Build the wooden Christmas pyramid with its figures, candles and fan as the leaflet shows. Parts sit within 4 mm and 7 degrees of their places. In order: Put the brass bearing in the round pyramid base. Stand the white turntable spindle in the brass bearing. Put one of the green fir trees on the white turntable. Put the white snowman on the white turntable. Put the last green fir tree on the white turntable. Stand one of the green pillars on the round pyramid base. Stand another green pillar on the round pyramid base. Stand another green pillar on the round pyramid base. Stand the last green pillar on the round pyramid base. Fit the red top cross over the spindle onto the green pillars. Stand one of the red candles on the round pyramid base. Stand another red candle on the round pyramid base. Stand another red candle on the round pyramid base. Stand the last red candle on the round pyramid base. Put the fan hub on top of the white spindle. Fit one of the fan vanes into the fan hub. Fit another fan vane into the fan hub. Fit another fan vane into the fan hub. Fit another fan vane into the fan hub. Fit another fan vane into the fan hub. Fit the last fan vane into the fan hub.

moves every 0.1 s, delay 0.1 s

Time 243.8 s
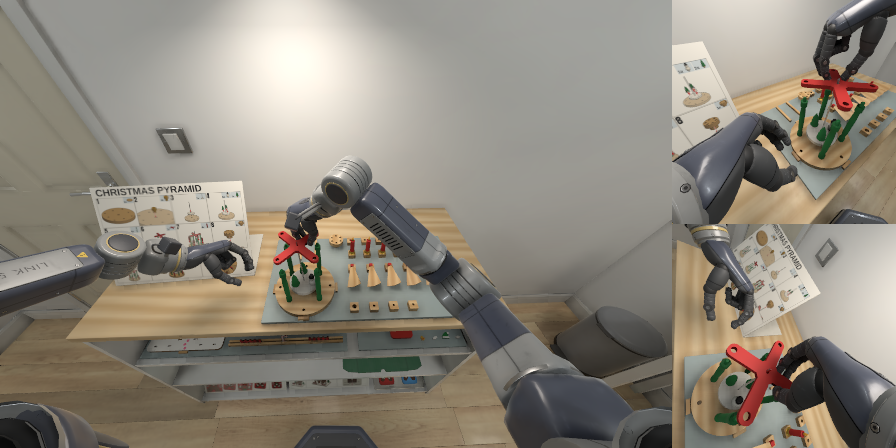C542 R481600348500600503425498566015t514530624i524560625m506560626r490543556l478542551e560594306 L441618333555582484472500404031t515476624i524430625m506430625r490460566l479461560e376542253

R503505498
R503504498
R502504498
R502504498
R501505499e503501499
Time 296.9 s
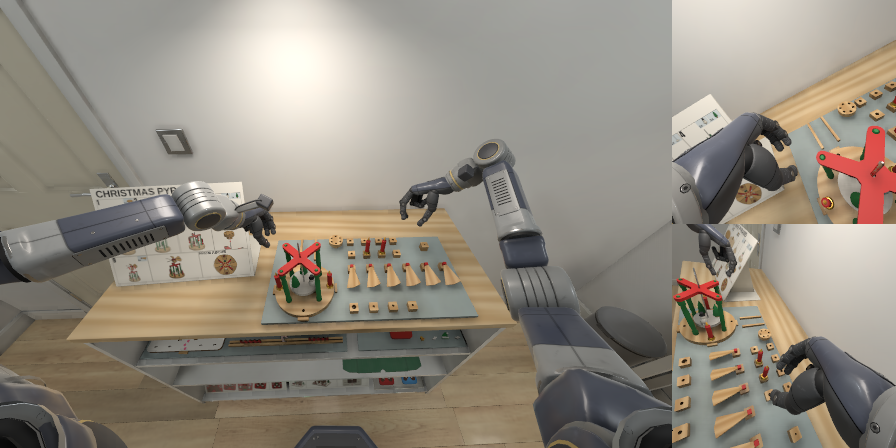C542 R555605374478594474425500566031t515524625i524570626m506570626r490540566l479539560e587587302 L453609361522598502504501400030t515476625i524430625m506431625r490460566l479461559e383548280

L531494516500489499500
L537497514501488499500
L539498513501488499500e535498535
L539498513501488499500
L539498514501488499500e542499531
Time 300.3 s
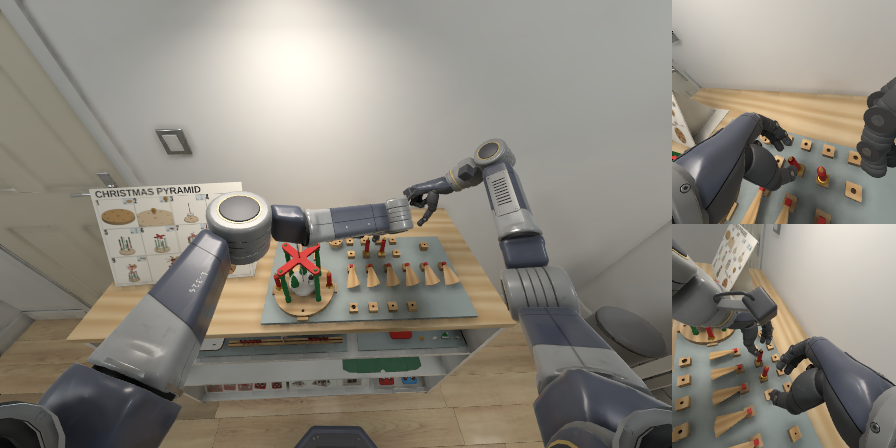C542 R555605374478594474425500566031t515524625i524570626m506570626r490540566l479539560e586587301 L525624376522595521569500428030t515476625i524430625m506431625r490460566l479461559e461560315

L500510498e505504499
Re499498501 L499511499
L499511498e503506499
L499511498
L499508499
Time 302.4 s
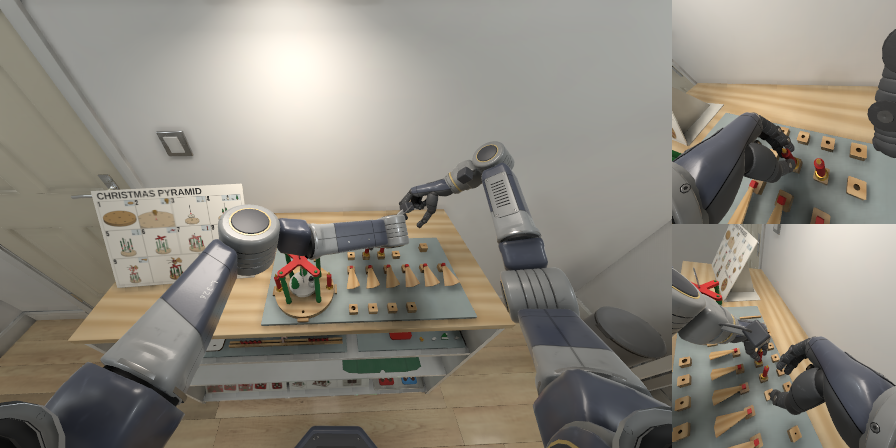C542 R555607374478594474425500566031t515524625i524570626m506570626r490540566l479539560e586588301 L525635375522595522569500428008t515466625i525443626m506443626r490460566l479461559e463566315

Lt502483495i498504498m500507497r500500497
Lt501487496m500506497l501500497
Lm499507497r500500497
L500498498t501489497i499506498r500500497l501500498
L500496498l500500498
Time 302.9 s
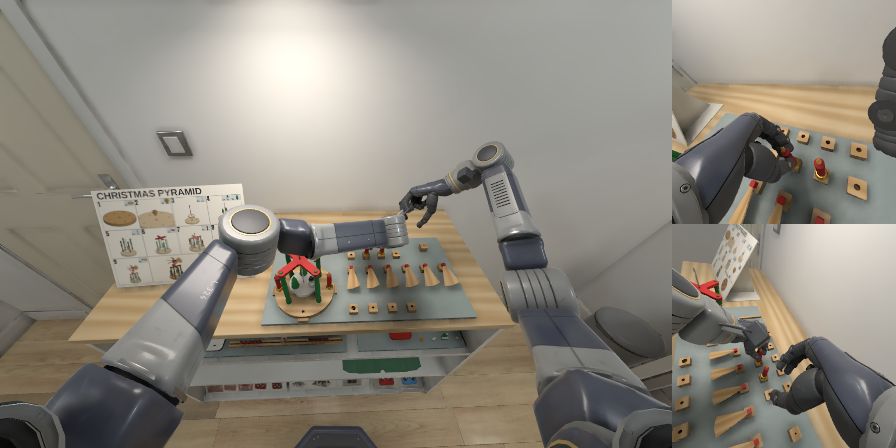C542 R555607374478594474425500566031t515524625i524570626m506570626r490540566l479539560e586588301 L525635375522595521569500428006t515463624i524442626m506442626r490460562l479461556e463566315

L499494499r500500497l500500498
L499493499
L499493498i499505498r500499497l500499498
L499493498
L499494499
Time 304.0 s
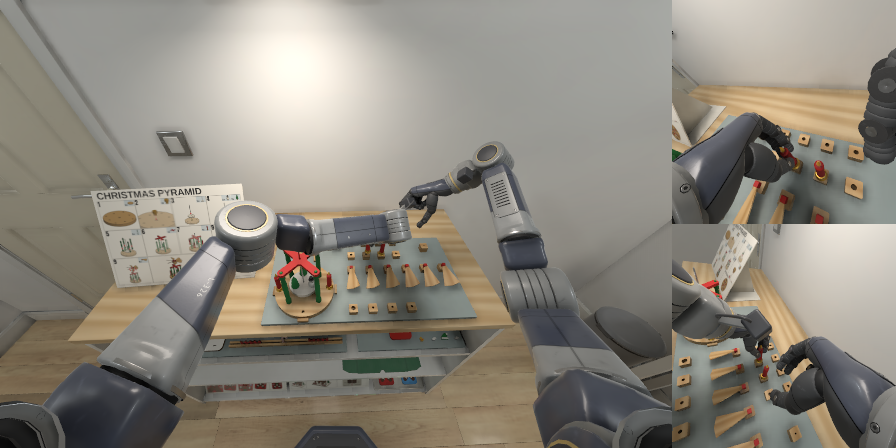C542 R555607374478594474425500566031t515524625i524570626m506570626r490540566l479539560e586589301 L526631375522595521569500428006t515463625i524443625m506442626r490458556l478459551e462565315

Le497524498
Le498526497
Lt501489496m500508496e500527496
Le501526494
Le503525493
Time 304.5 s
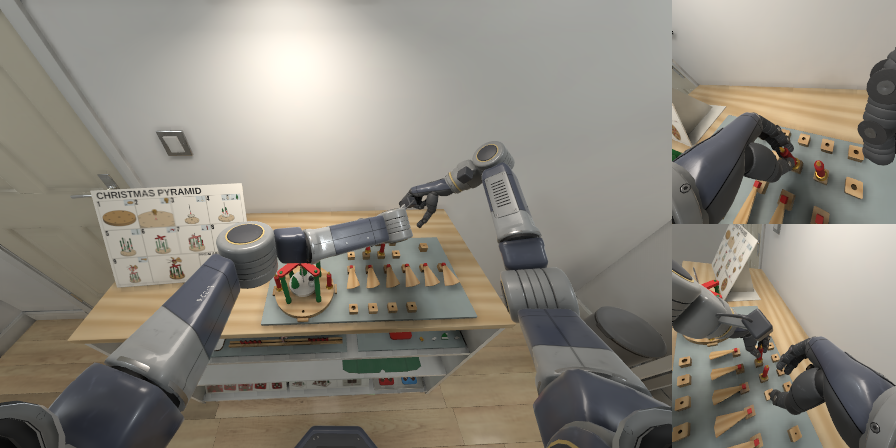C542 R555606374478594474425500566031t515524625i524570626m506570626r490540566l479539560e586588301 L526631375522595521569500428006t515463625i524443625m506442626r490457556l478459551e461576314

Lm500507497e504524492
Le506523491
Le507522490
Le508521489
L499499499e510519488
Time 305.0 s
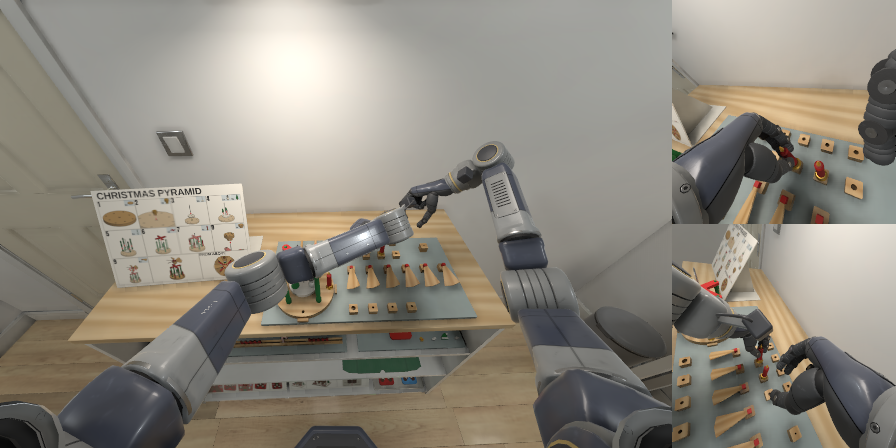C542 R555606374478594474425500566031t515524625i524570626m506570626r490540566l479539560e586588301 L526631375522595521569500428006t515463624i524443625m506443626r490457556l478459551e463589309

Le511517488
Le511516488
Le512515487
Le513514486
Lt500490497e514512486
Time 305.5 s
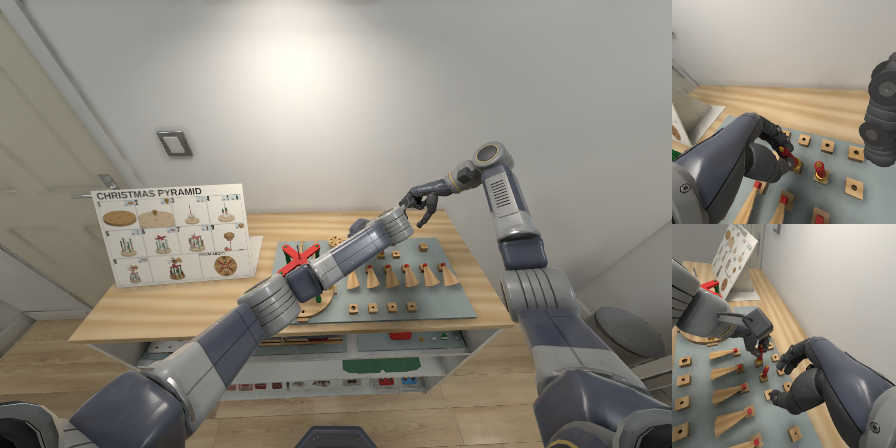C542 R555607374478594474425500566031t515524625i524570626m506570626r490540566l479539560e586588301 L526631375522595521569500428005t515463624i524443625m506443626r490457556l478459551e468600302

Le515511486
Le515509486
Le515507486
Le516505486
Le516504486
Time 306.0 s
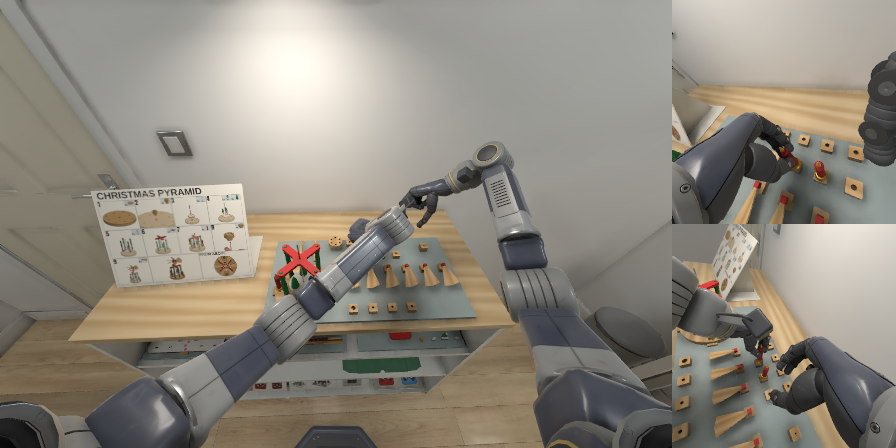C542 R555606374478594474425500566031t515524625i524570626m506570626r490540566l479539560e586588301 L525631375522595521569500428006t515463624i524443625m506443626r490457556l478459551e476606294

Le517503486
Le517501486
Le517500487
Le517498487
Le517497487
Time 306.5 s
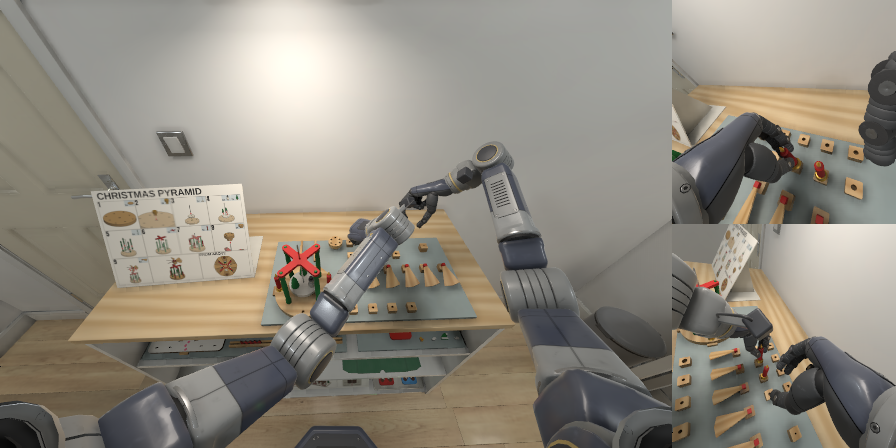C542 R555607374478594474425500566031t515524625i524570626m506570626r490540566l479539560e586588301 L525631375522595521569500428006t515463624i524443625m506443626r490457556l478459551e485608286

Le516495488
L498494497
L498488494
L496483491
L495481488
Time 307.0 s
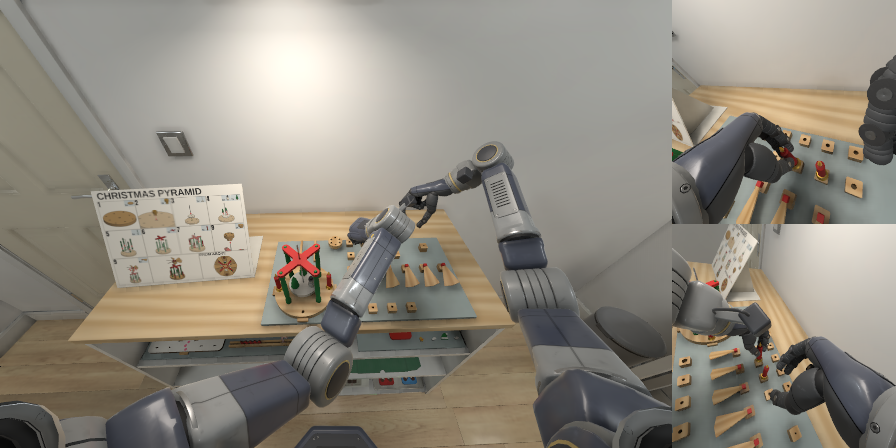C542 R555607374478594474425500566031t515524625i524570626m506570626r490540566l479539560e586588301 L525628374522595521569500428006t515463624i524443625m506443626r490457556l478459551e491607280

L495484479500498500500
L494489469499496501500
L493494464499494501500m500508496e503511482
L493497462499494501500t500488496i499506498
L492499460499494501500t500486495m500509496
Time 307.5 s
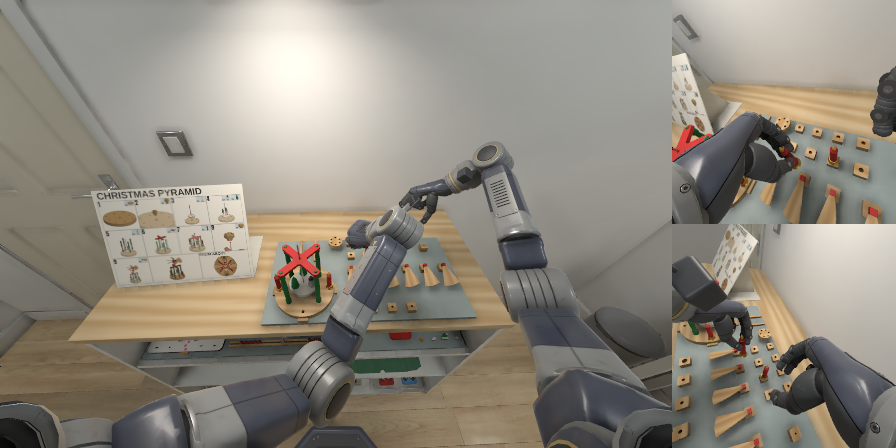C542 R555607374478594474425500566031t515524625i524570626m506570626r490540566l479539560e586588301 L522622362521595522573500432006t515463624i524443625m506443626r490457556l478459551e492611274

L490498460499494501500t501485495i499507498
L488498460499495501500m499510495e498511479
L488498461499495500500
L485499463499492500500e499508478
L481500466499490501500e503505475
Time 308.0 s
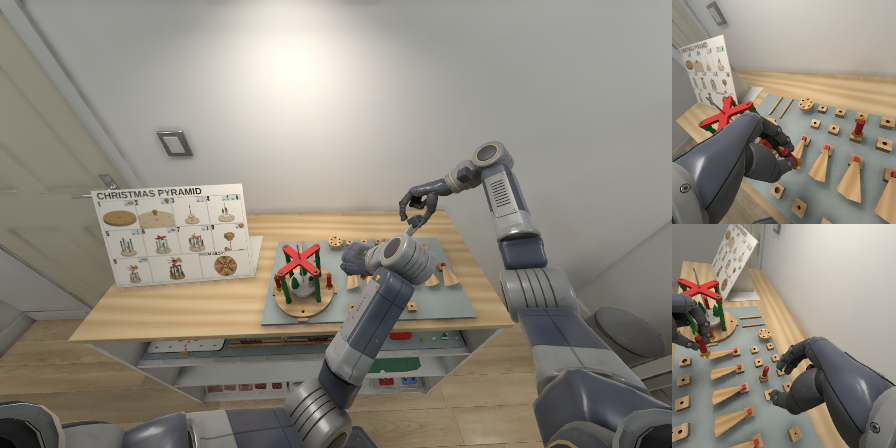C542 R555606374478594474425500566031t515524625i524570626m506570626r490540566l479539560e586588301 L517621340517596523580500440005t515463624i525443625m506443626r490457556l478459551e490619262

L476500469498489501500e503504475
L472499472499488501500e502503476
L470500473499488501500e501503476
L470500474499488501500e501502477
L469501477499488501500e501501479
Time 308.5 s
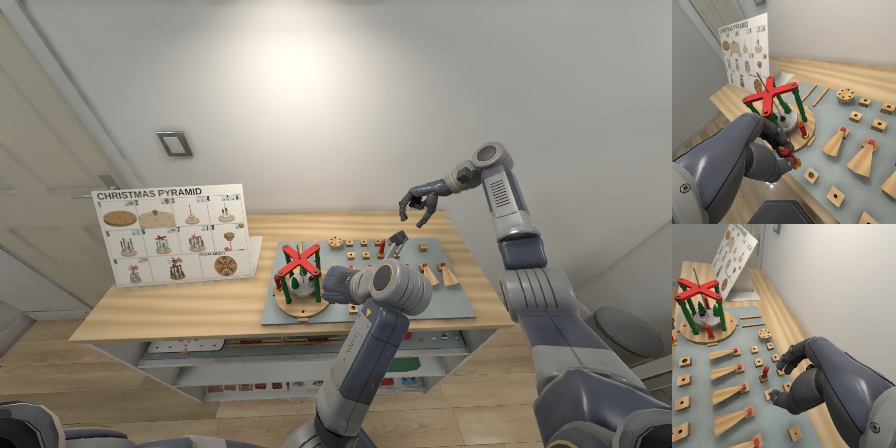C541 R557606373478594474425500566031t515524625i524570626m506570626r490540566l479539560e588588301 L504620321511596525591500459005t515463624i525443625m506443626r490457556l478459551e492622245

L467502481499488501500e501500481
L465504489500488502500e501499485
L464505497500489503500e502498489
L468506504500491503500t501488496i498505498m500509496e505496494
L474507508500493503500t501490497m500508496e507495498
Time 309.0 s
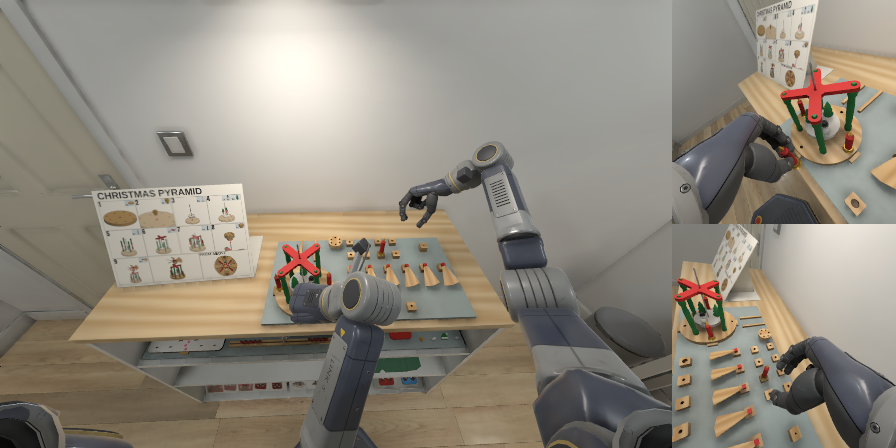C541 R557606373478594474425500566031t515524625i524570626m506570626r490540566l479539560e588587301 L487622316504597526597502478005t515463624i525443625m506443626r490457556l478459551e492621237

L483508512500496502500t501488496e509493501
L492508515t501491497i499504498
L497509512t501489496i499505498m499508496
L498510508t501490497
L498508504i499504499m499507497
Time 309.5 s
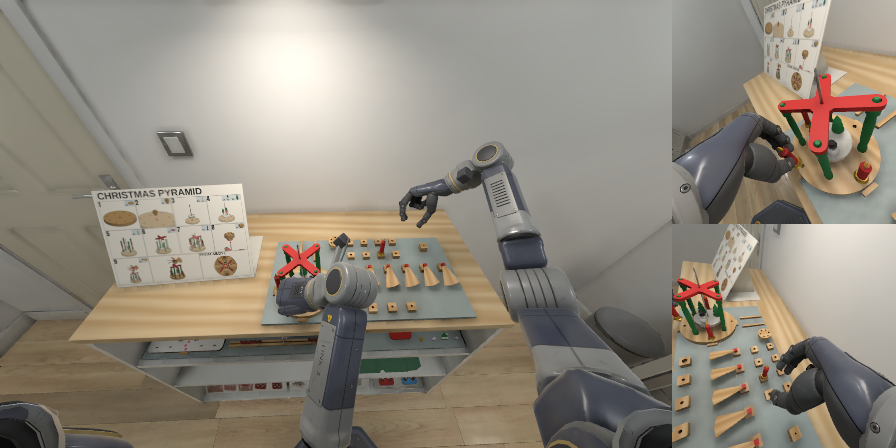C541 R557606373478594474425500566031t515524625i524570626m506570626r490540566l479539560e588588301 L479627322500597525599505484005t515463624i524443625m507443626r490457556l478459551e494619238

L498506501
hold
hold
hold
hold
hold
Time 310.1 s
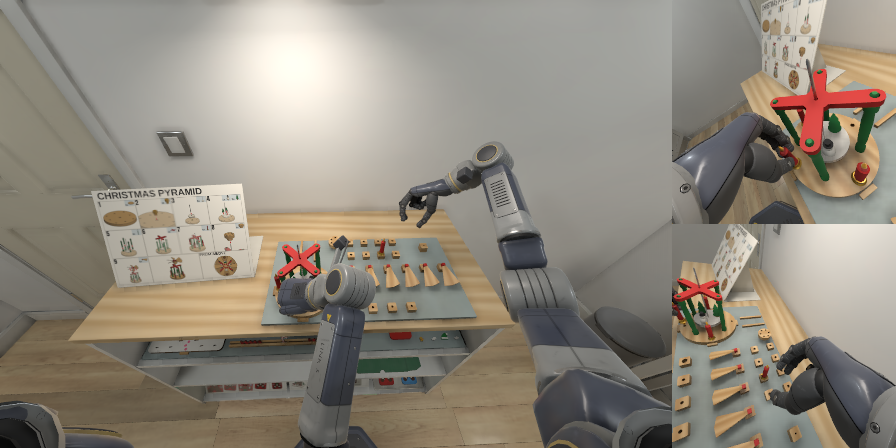C541 R557606373478594474425500566031t515524625i524570626m506570626r490540566l479539560e588588301 L479630324500597526599505484005t515463624i524443625m506443626r490457556l478459551e493620238

L499500499
hold
L499501499499499501500
L499501500498499502500
L499501500498500502500
L499502499498501501500
L499501499499500501500
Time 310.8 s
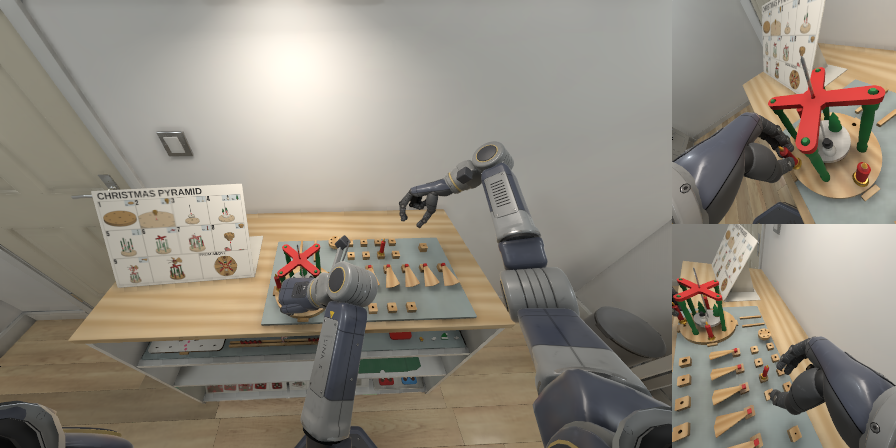C541 R557606373478594474425500566031t515524625i524570626m506570626r490540566l479539560e588587301 L479631324497597523599507484005t515463624i524443625m506443626r490457556l478459551e494620239

L499501499499500501500
hold
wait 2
Lt500491497i499505498
hold
L499500499
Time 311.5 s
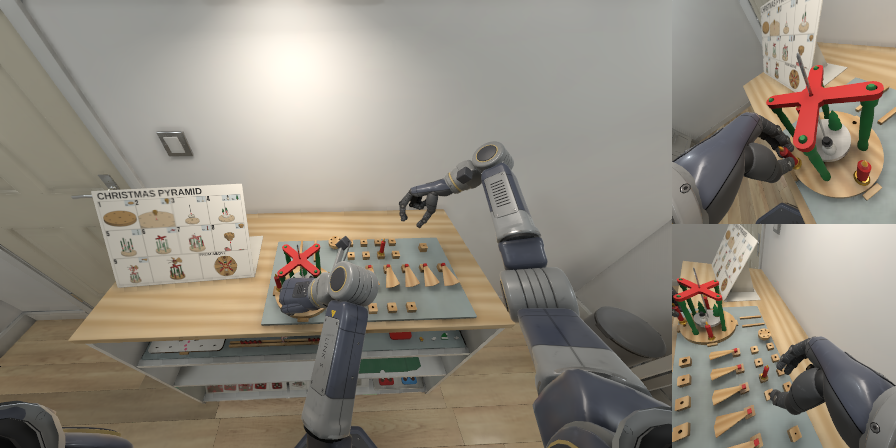C541 R557606373478594474425500566031t515524625i524570626m506570626r490540566l479539560e588588300 L479631324496598522598508484005t515463624i524443625m506443626r490457556l478459551e494620240

L499501499
L499502499
L499502499
L499502499
L499502498
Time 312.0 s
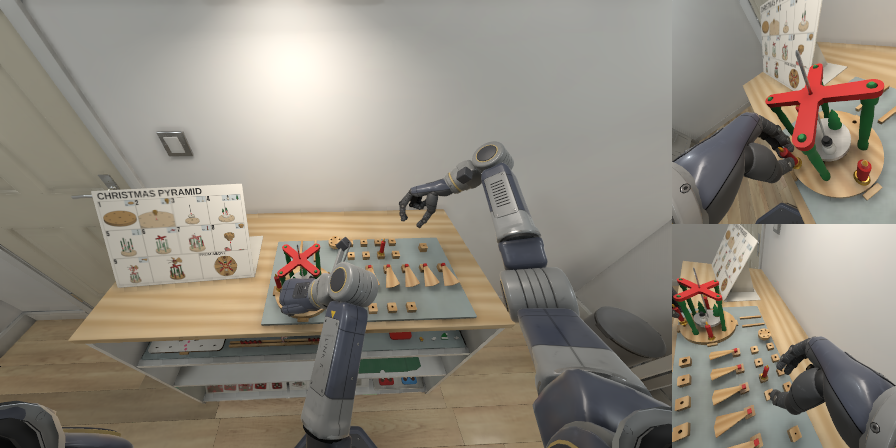C541 R557606373478594474425500566031t515524625i524570626m506570626r490540566l479539560e588588301 L479632324496598522598508484005t515463624i524443625m506443626r490457556l478459551e494620239

L499502498
L499503499
Lt500490497
L499499499t500488496i498505498m500508496
Li498506498
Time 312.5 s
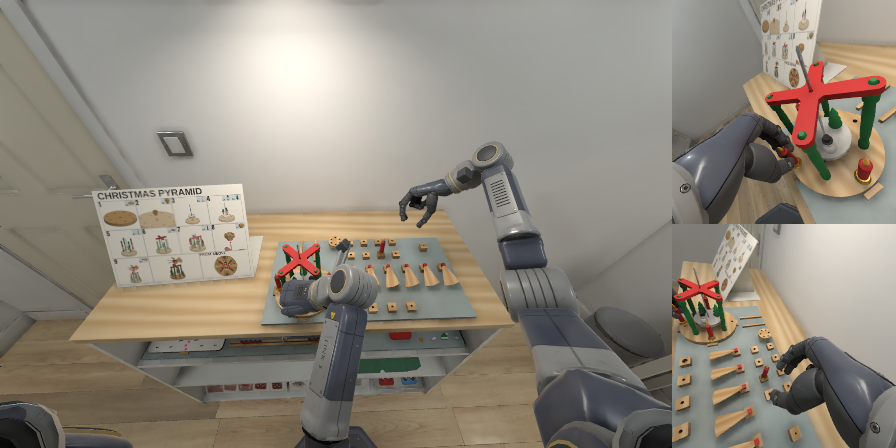C541 R557606373478594474425500566031t515524625i524570626m506570626r490540566l479539560e588588301 L479633324496597522598508484005t515463624i524443625m506443625r490457556l478459551e493621239

L499500500
hold
hold
hold
Lt500491497i499504499m499507497
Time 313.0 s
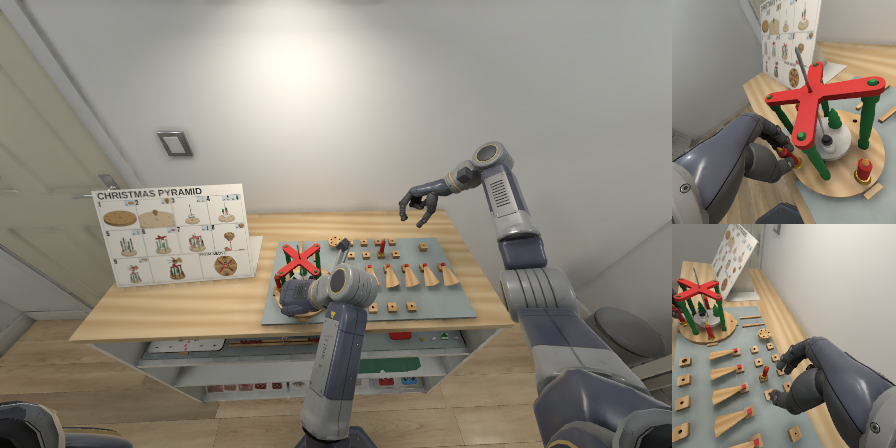C541 R557606373478594474425500566031t515524625i524570626m506570626r490540566l479539560e588587301 L479632324496598522598508484005t515463624i524443625m506443625r490457556l478459551e493620239

L499499499
hold
L499499498
L499499497
L499499497
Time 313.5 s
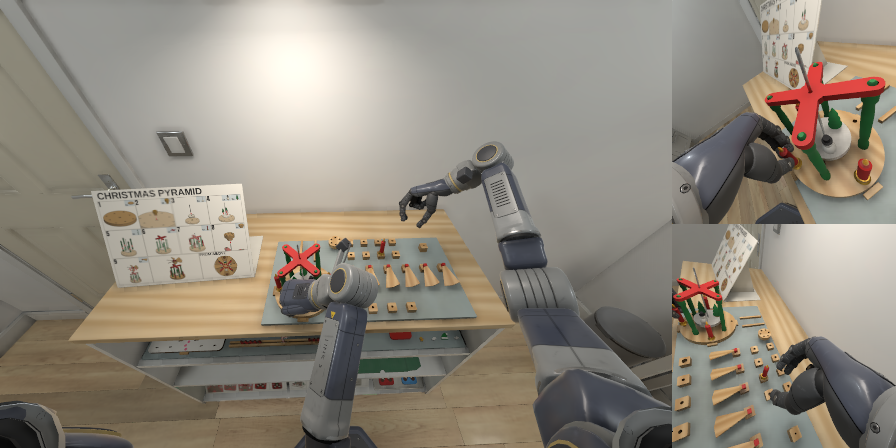C541 R557606373478594474425500566031t515524625i524570626m506570626r490540566l479539560e588588300 L479632324496598522598508484005t515463624i524443625m505444625r490457556l478459551e493620239

L499499497
L498499497
hold
L499500499
hold
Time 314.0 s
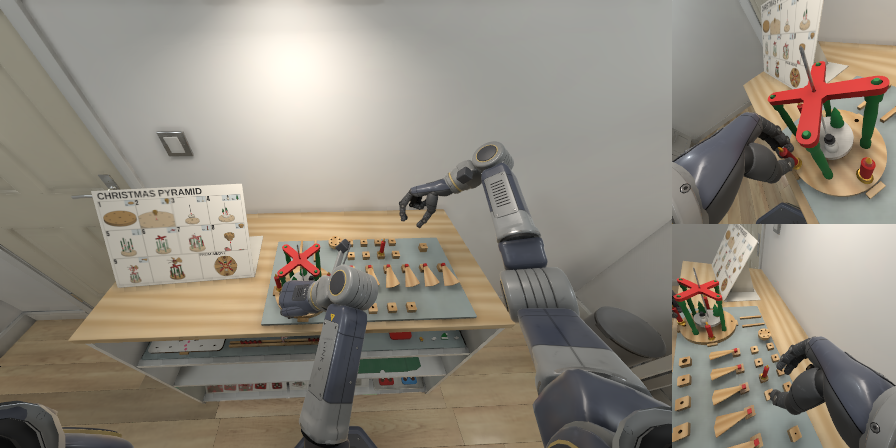C541 R557606373478594474425500566031t515524625i524570626m506570626r490540566l479539560e588588301 L479632323496598522598508484005t515463624i524443625m505444625r490457556l478459551e493621239

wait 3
L498500500
L498500501
hold
hold
L499499499t499491497i499505498m500506497
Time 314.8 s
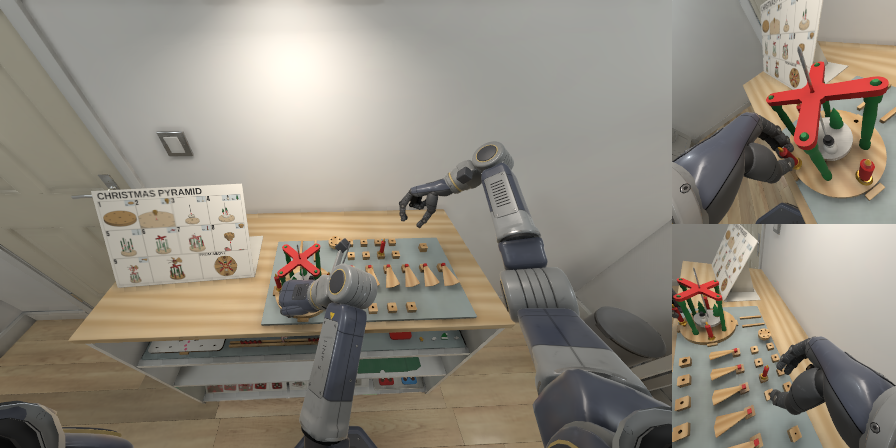C541 R557606373478594474425500566031t515524625i524570626m506570626r490540566l479539560e588587301 L478632324496598522598508484005t515463624i524443625m505444625r490457556l478459551e493621239

hold
hold
hold
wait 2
L500500499
L500501499
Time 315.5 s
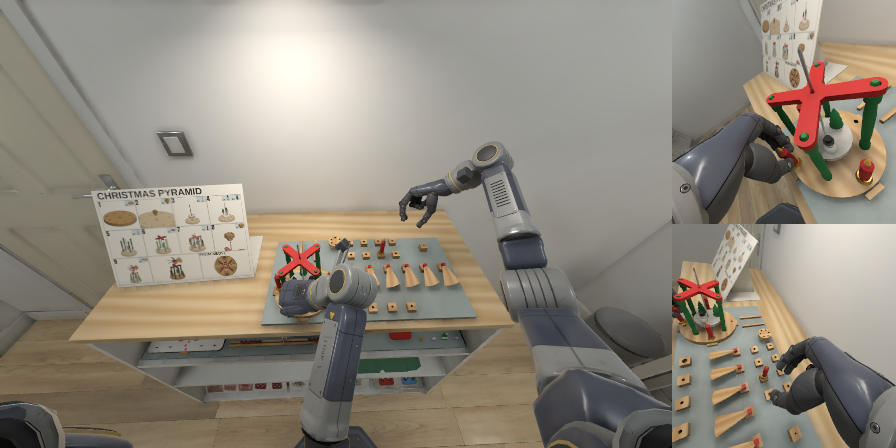C541 R557606373478594474425500566031t515524625i524570626m506570626r490540566l479539560e588588300 L478632324496598522598508484005t514464624i524444625m505444625r490457556l478459551e493621239

L499501499
L499502499
L499502499
L499502499
L498502499
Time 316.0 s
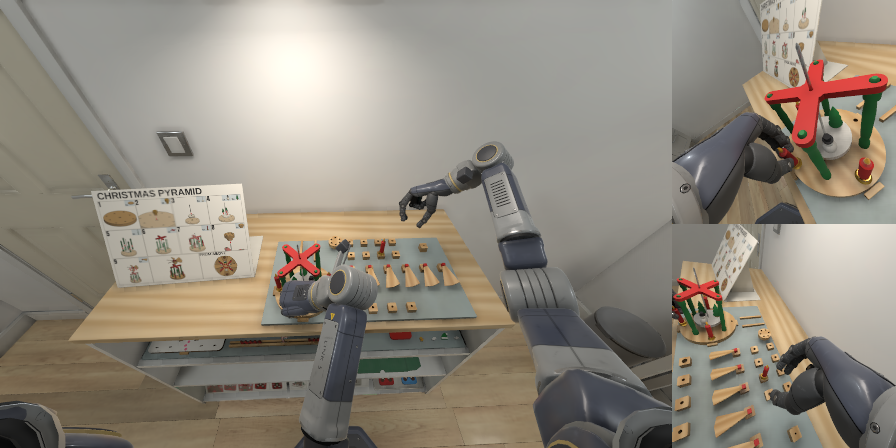C541 R557606373478594474425500566031t515524625i524570626m506570626r490540566l479539560e588588301 L479633324496598522598507484005t514464624i524444625m505444625r490457556l478459551e493621239

L498503499
L499503499
L499502499
L499503499
L499503499
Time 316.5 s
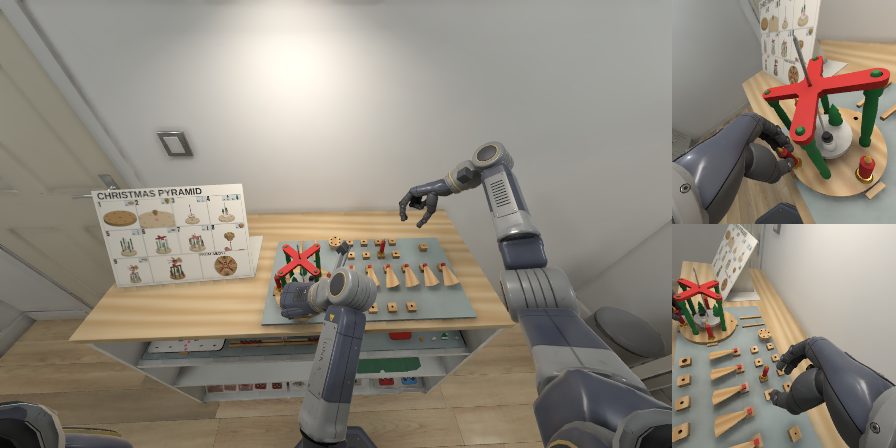C541 R557606373478594474425500566031t515524625i524570626m506570626r490540566l479539560e588587301 L478635324496598522598508484005t514464624i524444625m505444625r490457556l478459551e492622239

L499503499
Lt500489497m500507497
L499499499t500486496i499506498m500508496
hold
hold
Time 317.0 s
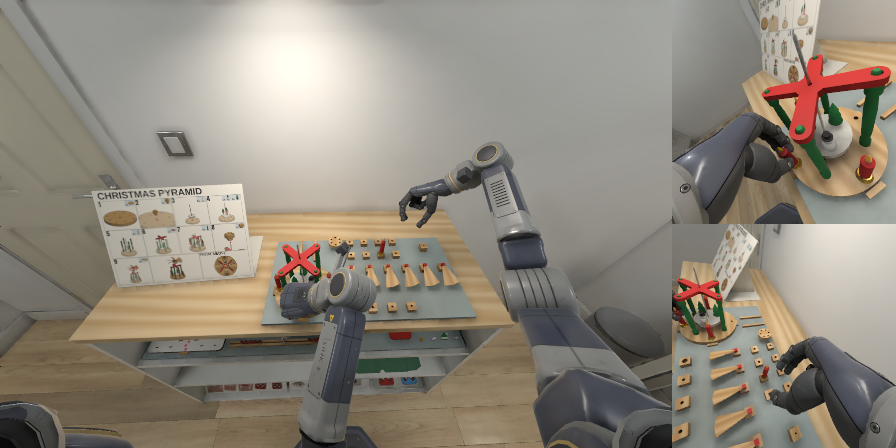C541 R557606373478594474425500566031t515524625i524570626m506570626r490540566l479539560e588588301 L478635324496598522598508484005t514463624i524444625m506444625r490457556l478459551e491622239

hold
hold
hold
Lt500493498i499503499m500505498
Lt500499500i500501500m500501500
Lt500501500i500499500m500499500
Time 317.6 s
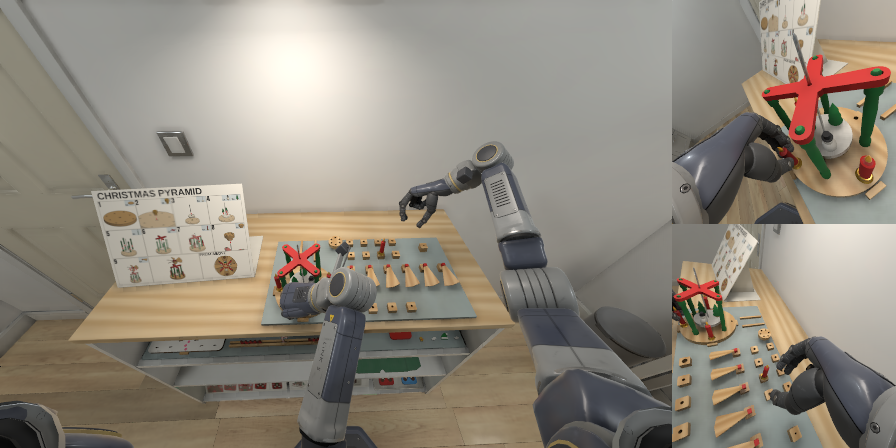C541 R557606373478594474425500566031t515524625i524570626m506570626r490540566l479539560e588587301 L478635324496598522598508484005t514463624i524443625m506443625r490457556l478459551e491622239

Lt500502500i500497500m500497500
Lt500503500i500496500m500496500
Lt500507500i500493500m500493500r500501502l500501501
Lt500510500i500491500m500491500r500502504l500501503
Lt500508500r500503505l500501503
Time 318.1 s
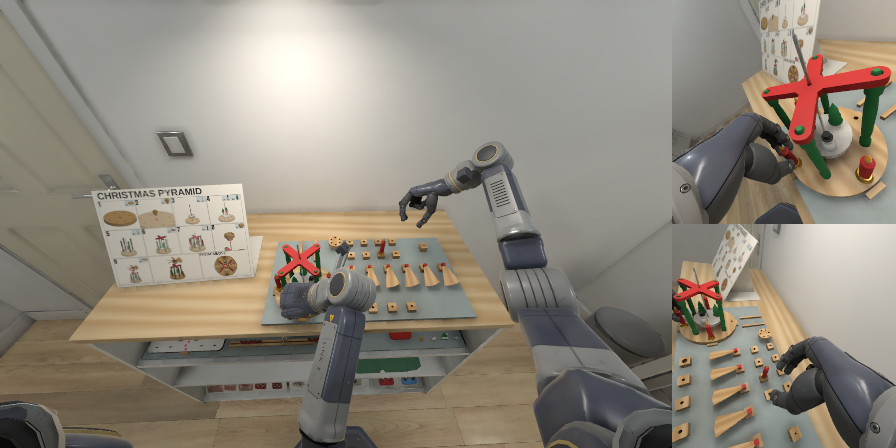C541 R557606373478594474425500566031t515524625i524570626m506570626r490540566l479539560e588588301 L478635324496598522598508484014t514467625i524438625m506439626r490457556l478459551e491622239

Lt501504500r500501506l501501506
Lm501499500
Lr500499503l500500503
Lr500500502l500500502
hold
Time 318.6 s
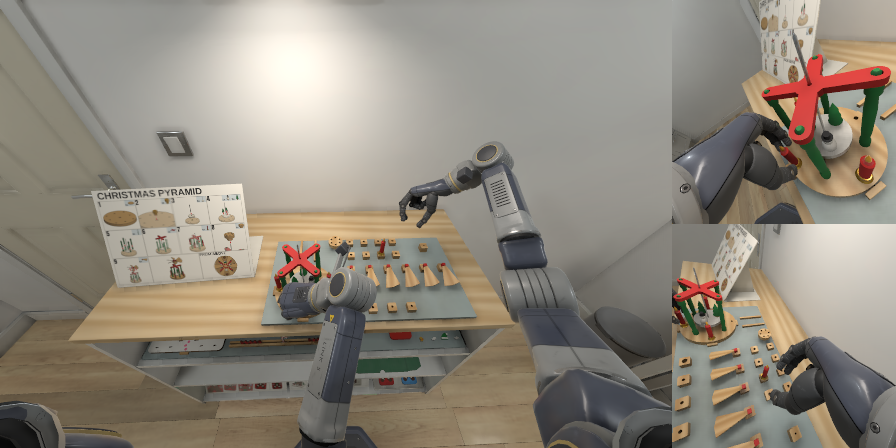C541 R557606373478594474425500566031t515524625i524570626m506570626r490540566l479539560e588587301 L478635324496598522598508484028t515475625i524431625m506432626r490459564l479460558e491622239

Lr500501502
Ll500500501
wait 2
L499495498
L499489497
L499483497
L498479496e514489501
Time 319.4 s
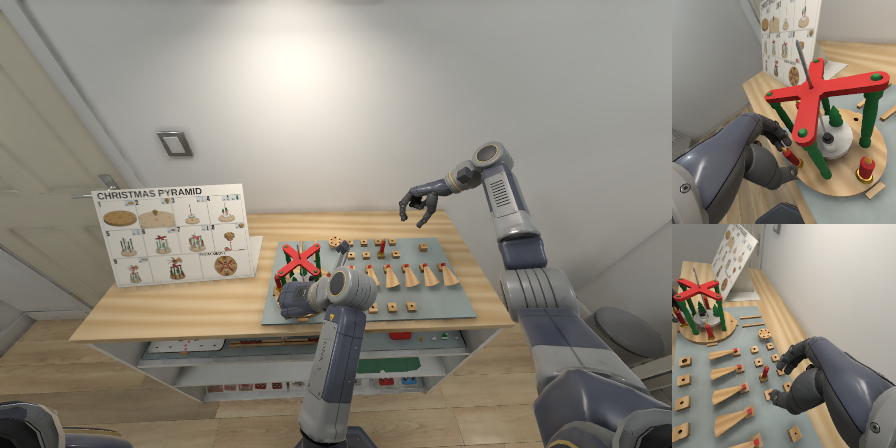C541 R557606373478594474425500566031t515524625i524570626m506570626r490540566l479539560e588587300 L478633323496598522598507484028t515475625i524431625m507432626r490460566l478461560e492621239

L498479494e518485497
L496480492500501500500
L492482490501507498500
L489484488501514497500
L486486486501517496500
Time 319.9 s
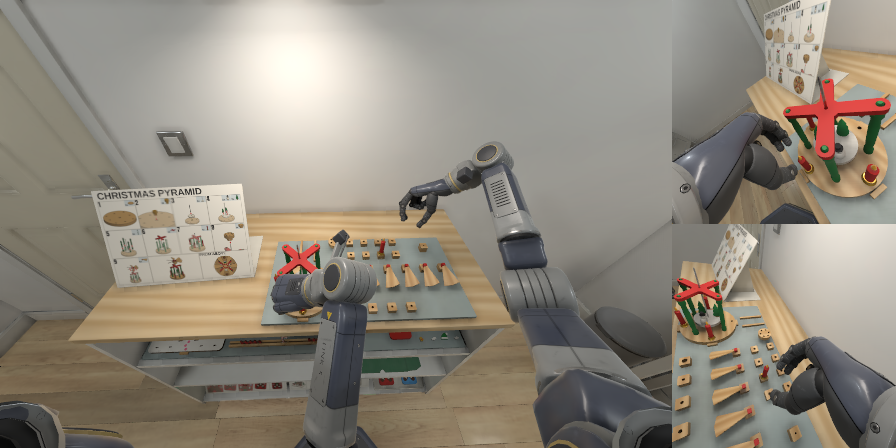C541 R557606373478594474425500566031t515524625i524570626m506570626r490540566l479539560e587587301 L477622320499597522598506479028t515475625i524431625m507432626r490460566l478461560e497617237

L484488486501518496500
L482490488501519496500e489507493
L481493492501518496500
L481495496501518497500
L480497500501518498500
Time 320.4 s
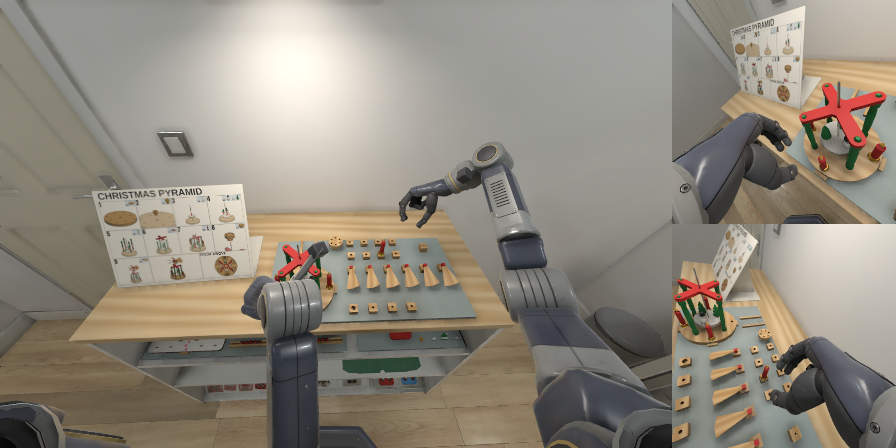C541 R557606373478594474425500566031t515524625i524570626m506570626r490540566l479539560e588588301 L469616314514597522585500447028t515475625i524431625m507432626r490460566l478461560e491622233

L478499503502518498500
L477500504502519498500
L477500504501519498500
L477500505501518498500
L478500505502518498500
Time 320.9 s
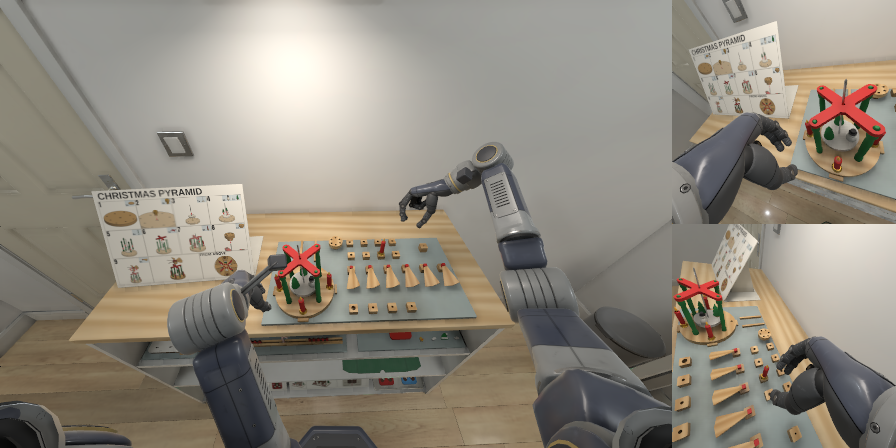C541 R557606373478594474425500566031t515524625i524570626m506570626r490540566l479539560e588588301 L457615316526595516558498418028t515475625i524431625m507432626r490460566l478461560e488624248

L479500505502519498500
L479499505502519498500e492491551
L479499505502518498500e491487552
L482500505501515498500e504473550
L487499505501512498500e522449551
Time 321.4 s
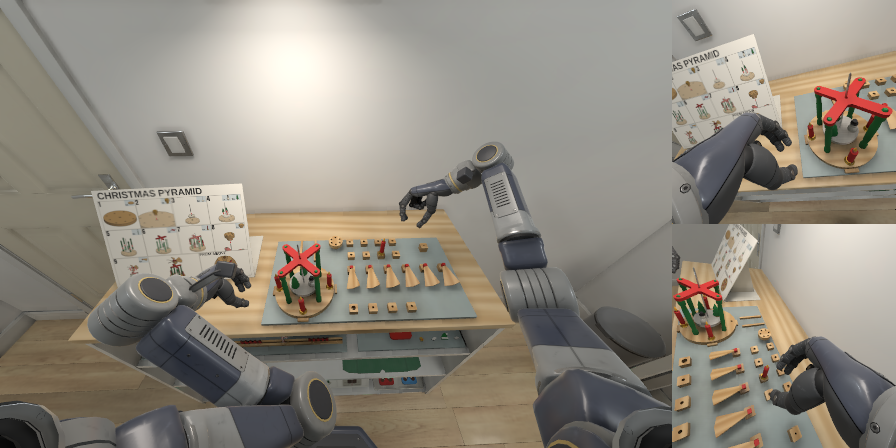C541 R557606373478594474425500566031t515524625i524570626m506570626r490540566l479539560e588587300 L446615319534594508526499404028t515475625i524431625m507432626r490460566l478461560e487616275

L491499505501511499500e523438549
L491501506500512499500e511434548
L490501510500515497500e496432547
L490500513499518496500e483438541
L491501514498519496500e477449532
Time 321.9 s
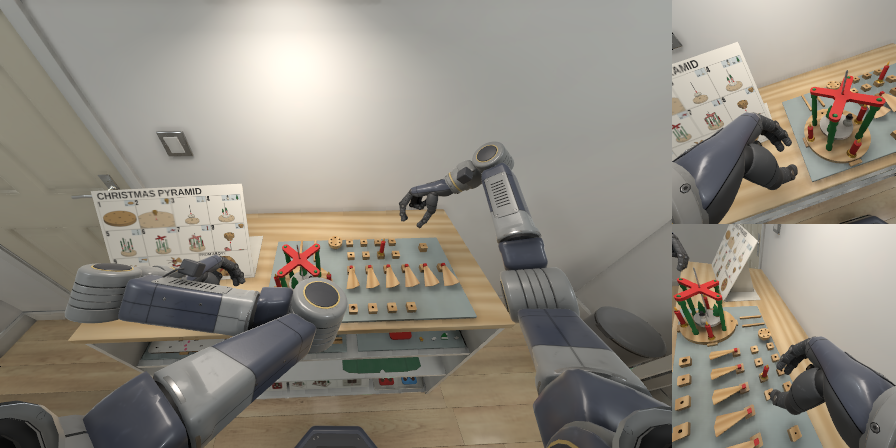C541 R557606373478594474425500566031t515524625i524570626m506570626r490540566l479539560e588587300 L441615323540592501505499400028t515475625i524431625m507432626r490460566l478461560e491586297

L493500514499518495500e475461524
L495499516499518495500e475470518
L497500517498518495500e476476514
L498501518498517495500e476481511
L498501518498517495500e476484509
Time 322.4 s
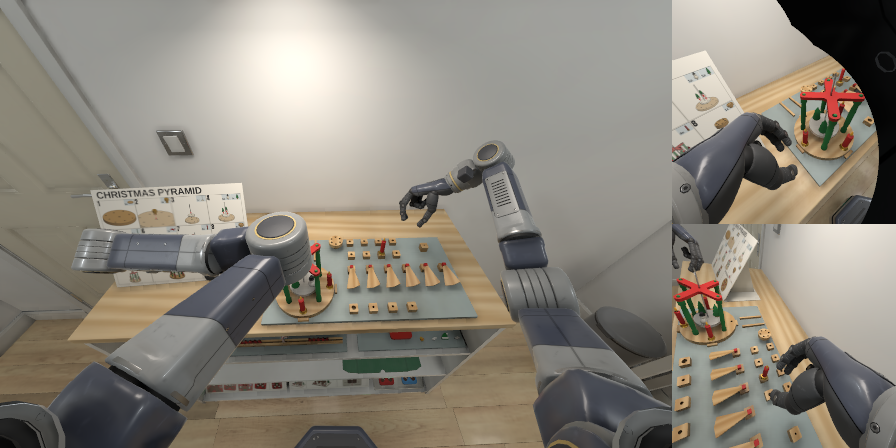C542 R555606374478594474425500566031t515524625i524570626m506570626r490540566l479539560e586588301 L437616333546587480466497406028t515475625i524431625m507432626r490460566l478461560e473563312

Re499497501 L498501518498517495500e475485508
L498501518499517494500e473489508
Re499501502 L499499518499517494500e472492506
L500500516499515495500e475493505
Re499500502 L500501512499512497500
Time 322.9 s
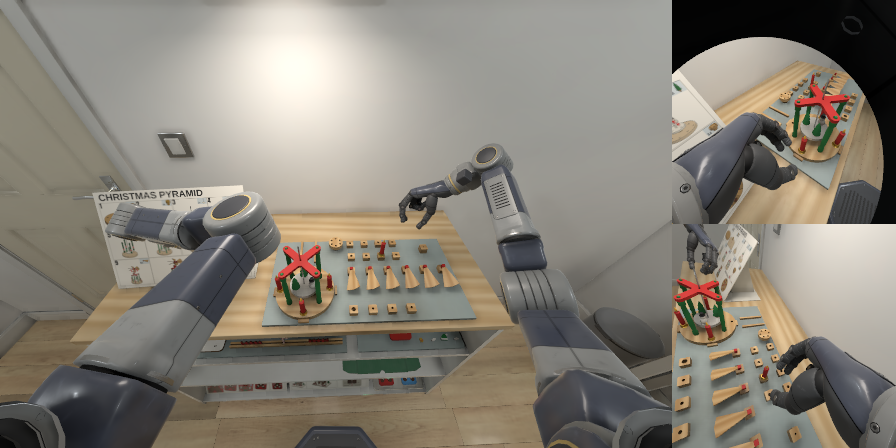C541 R559606375478594474424500566031t515524625i524570626m506570626r490540566l479539560e590587302 L440616344545580461437499423028t515475625i524431625m507432626r490460566l478461560e462557317

L500500507500507498500e486498502
hold
hold
L500500498500500500500
hold
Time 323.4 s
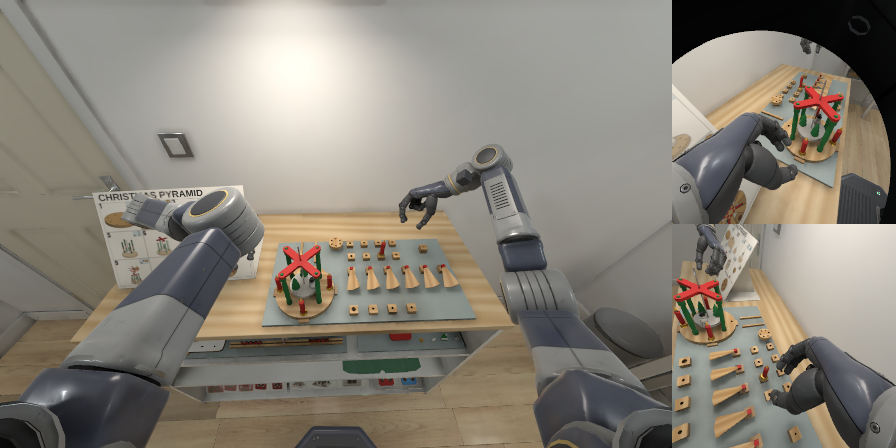C541 R559606375478594474424500566031t515524625i524570626m506570626r490540566l479539560e590587302 L440616347544579457430500429028t515475625i524431625m507432626r490460566l478461560e459556317

hold
hold
hold
L500500498
L501501498
hold
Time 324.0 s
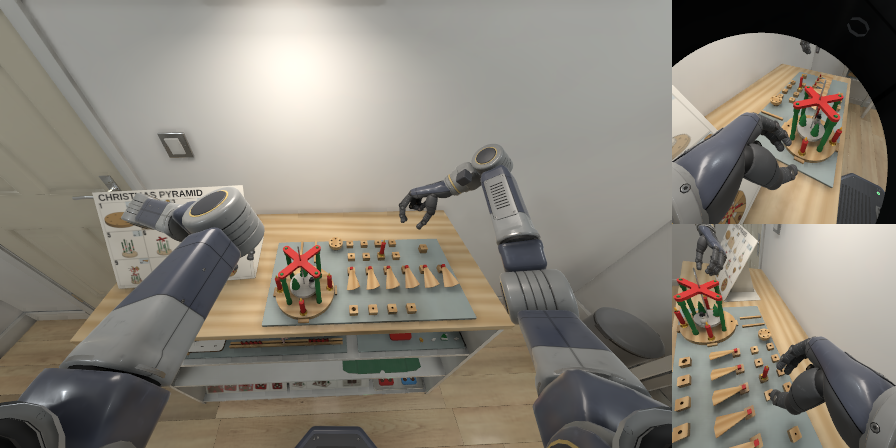C541 R559606375478594474424500566031t515524625i524570626m506570626r490540566l479539560e590586302 L440616347544579457430500429028t515475625i524431625m507432626r490460566l478461560e459556317

hold
hold
R494503499e497505503
R488507500 Le498500500
R481511501501500499500
R475515502t500501500m500499500
